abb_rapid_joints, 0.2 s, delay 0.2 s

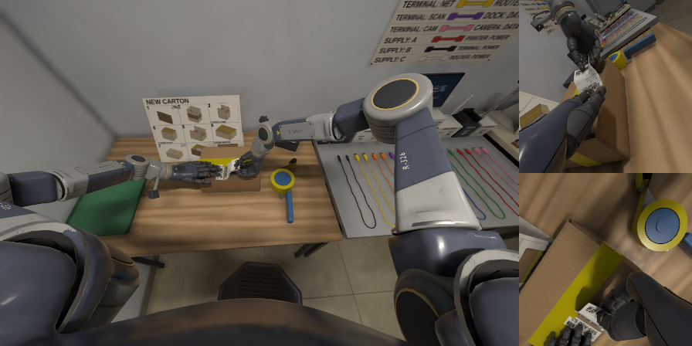R joints 0 94 -129 65 -47 39 -50, 514 118 913, -4 86 -50, 6 -50 -86, 0, tips 15 43 123, 21 51 126, 2 52 125, -12 47 122, -28 49 109. L joints 66 82 -131 75 -16 40 71, 458 284 841, 8 -18 -98, -41 89 -20, 31, tips 55 -104 74, 27 -144 97, 4 -155 100, -18 -145 97, -40 -123 85. Torso joints 631. Base. Head 3 56. Camera 105 6 1480, 56 3 -83, 6 -100 0
T_ROB_R: MoveAbsJ [-0.3,94.2,-129.4,65.1,-47.2,39.1,-50.2], vmax, fine, tool0;
T_ROB_R: g_MoveTo 0.0;
T_ROB_R: Set_thumb [14.9,42.9,123.1];
T_ROB_R: Set_index [20.6,51.5,125.8];
T_ROB_R: Set_middle [2.3,51.9,124.7];
T_ROB_R: Set_ring [-12.4,46.8,121.7];
T_ROB_R: Set_little [-28.1,48.8,109.3];
T_ROB_L: MoveAbsJ [65.8,82.0,-130.9,74.9,-16.3,39.6,71.3], vmax, fine, tool0;
T_ROB_L: g_MoveTo 30.6;
T_ROB_L: Set_thumb [55.3,-103.6,74.2];
T_ROB_L: Set_index [27.0,-143.6,96.6];
T_ROB_L: Set_middle [4.1,-154.7,100.1];
T_ROB_L: Set_ring [-17.5,-144.7,97.4];
T_ROB_L: Set_little [-39.9,-122.9,84.9];
Set_torso [631.2];
Set_base [0.0,0.0,0.0];
Set_head [3.5,56.1];

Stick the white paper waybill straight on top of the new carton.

T_ROB_R: MoveAbsJ [-0.1,93.7,-128.9,63.7,-47.0,40.1,-51.3], vmax, fine, tool0;
T_ROB_R: Set_thumb [19.2,74.9,105.1];
T_ROB_R: Set_index [18.9,23.5,109.8];
T_ROB_R: Set_middle [4.8,38.9,116.6];
T_ROB_R: Set_ring [-12.4,46.7,121.7];
T_ROB_R: Set_little [-28.0,48.8,109.3];
T_ROB_L: MoveAbsJ [65.1,82.5,-131.5,74.9,-16.6,39.0,72.2], vmax, fine, tool0;
T_ROB_L: g_MoveTo 15.6;
T_ROB_L: Set_thumb [54.8,-103.9,74.2];
T_ROB_L: Set_index [27.0,-143.0,97.4];
T_ROB_L: Set_middle [5.1,-148.0,108.0];
T_ROB_L: Set_ring [-16.9,-144.3,97.8];
T_ROB_L: Set_little [-40.0,-122.4,85.2];
